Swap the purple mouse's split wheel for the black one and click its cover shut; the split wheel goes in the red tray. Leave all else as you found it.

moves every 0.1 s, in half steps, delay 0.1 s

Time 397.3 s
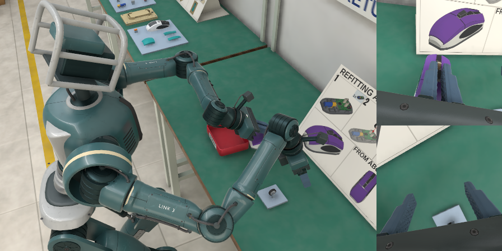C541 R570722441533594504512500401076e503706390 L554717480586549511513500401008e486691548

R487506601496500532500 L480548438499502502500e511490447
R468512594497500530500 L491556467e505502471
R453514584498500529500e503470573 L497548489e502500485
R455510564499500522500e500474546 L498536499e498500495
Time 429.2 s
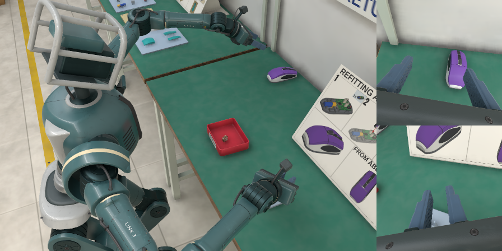C541 R559718433555549568578500437022e473691346 L562707604580557519524500403080e443671594

hold
hold
hold
hold
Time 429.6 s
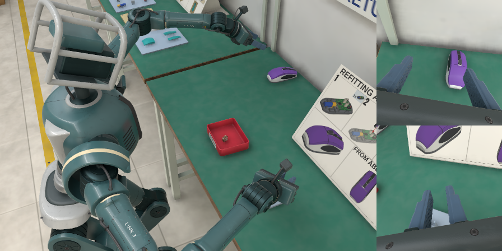C541 R559718433555549568578500437022e473691346 L562707604580557519524500403080e443671594

hold
hold
hold
hold
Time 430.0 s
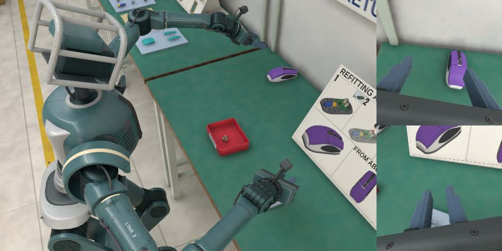C541 R559718433555549568578500437022e473691346 L562707604580557519524500403080e443671594

done
